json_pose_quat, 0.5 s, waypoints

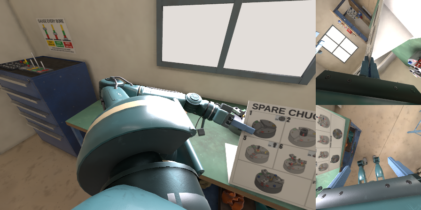R 475 -74 332, 0 0 -100, 0 -100 0, 110. L 404 334 181, 77 -60 -22, 44 75 -50, 3. Base. Head 80 34. Camera 45 87 488, 15 82 -56, 98 -18 0
{"right": {"position": [0.475, -0.074, 0.332], "rotation": [0.001, -1.000, 0.000, 0.000], "gripper": 0.110}, "left": {"position": [0.404, 0.334, 0.181], "rotation": [0.513, 0.051, 0.781, -0.352], "gripper": 0.003}, "base": [0.000, 0.000, 0.000], "head": [1.391, 0.590]}

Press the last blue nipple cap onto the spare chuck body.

{"left": {"position": [0.376, 0.387, 0.181], "rotation": [0.506, 0.079, 0.777, -0.365], "gripper": 0.000}, "head": [1.389, 0.590]}
